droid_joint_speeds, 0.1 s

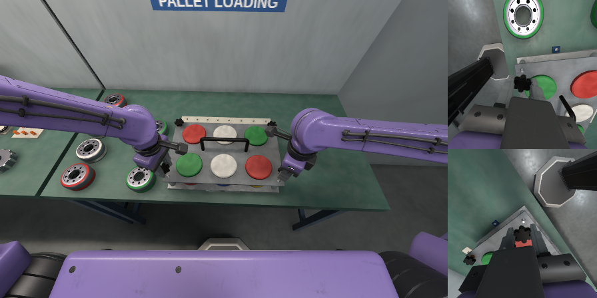R joints 121 62 59 137 -55 -93 -143, 354 -192 151, 0 0 -100, -87 50 0, 34. L joints 158 22 19 134 -32 -47 131, 367 191 150, 0 0 -100, 95 -32 0, 34. Torso joints 804. Base. Head 0 57. Camera 120 0 646, 54 0 -84, 0 -100 0

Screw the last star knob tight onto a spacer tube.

[0.00, 0.00, 0.00, 0.00, 0.00, 0.00, 0.00, 0.78, 0.00, 0.00, 0.00, 0.00, 0.00, 0.00, 0.00, 0.78, 0.000, 0.000, 0.000, 0.00, 0.00, 0.00]
